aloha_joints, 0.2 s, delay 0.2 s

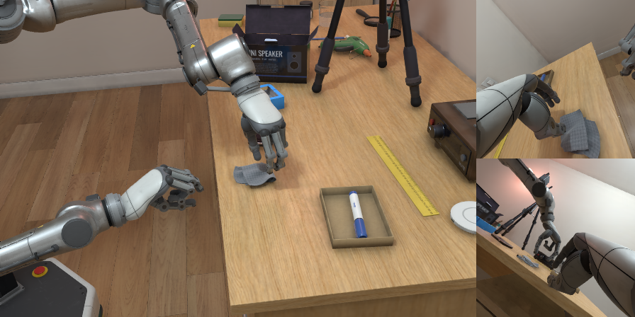R joints 46 9 -55 79 -165 3 -153, 575 296 38, 38 73 -56, 26 50 83, 7, tips 16 33 133, 17 67 134, 7 47 79, -11 44 71. L joints 37 85 -53 110 60 -36 30, 635 454 58, 8 2 -100, -95 30 -7, 44, tips 14 -21 134, 25 -81 136, 7 -81 135, -11 -44 72. Torso joints 605. Camera 1196 -265 656, -56 63 -54, 77 63 -6
[0.641, 1.481, -0.922, 1.924, 1.047, -0.630, 0.523, 0.43, 0.014, -0.021, 0.134, 0.025, -0.081, 0.136, 0.007, -0.081, 0.135, -0.011, -0.044, 0.072, 0.796, 0.152, -0.963, 1.385, -2.881, 0.054, -2.667, 0.07, 0.016, 0.033, 0.133, 0.017, 0.067, 0.134, 0.007, 0.047, 0.079, -0.011, 0.044, 0.071, 0.605]

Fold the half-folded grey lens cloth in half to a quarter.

[0.746, 1.499, -0.964, 1.820, 1.590, -0.628, -0.157, 0.43, 0.014, -0.020, 0.134, 0.025, -0.081, 0.136, 0.007, -0.081, 0.135, -0.011, -0.044, 0.072, 0.735, 0.084, -0.955, 1.335, -2.882, -0.023, -2.752, 0.13, 0.015, 0.029, 0.134, 0.017, 0.071, 0.136, 0.007, 0.047, 0.080, -0.011, 0.044, 0.072, 0.605]
